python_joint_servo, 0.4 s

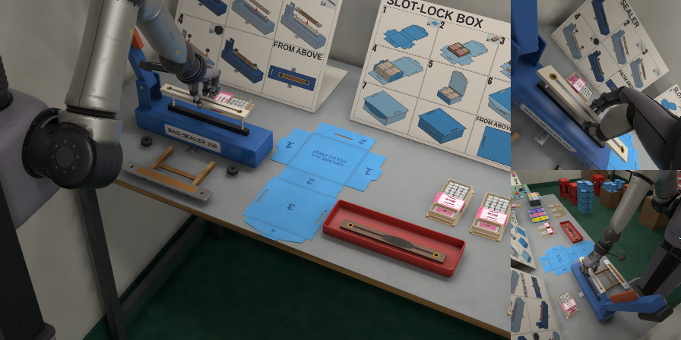R joints 142 -8 7 111 35 8 -25, 530 -81 127, 0 1 -100, 100 -1 0, 18, tips 11 24 104, 19 55 105, 5 55 105, -8 36 47. Torso joints 771. Camera -685 -938 1239, 64 39 -67, 49 -87 -3
arm.servo_j([2.470, -0.132, 0.124, 1.943, 0.618, 0.146, -0.438])
arm.gripper.move(0.018)
arm.move_thumb(0.011, 0.024, 0.104)
arm.move_index(0.019, 0.055, 0.105)
arm.move_middle(0.005, 0.055, 0.105)
arm.move_ring(-0.008, 0.036, 0.047)
torso.move(0.771)

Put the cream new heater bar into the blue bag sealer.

arm.servo_j([2.387, -0.134, 0.122, 1.876, 0.610, 0.168, -0.436])
arm.gripper.move(0.003)
arm.move_thumb(0.014, 0.050, 0.093)
arm.move_index(0.018, 0.040, 0.100)
arm.move_middle(0.004, 0.042, 0.099)
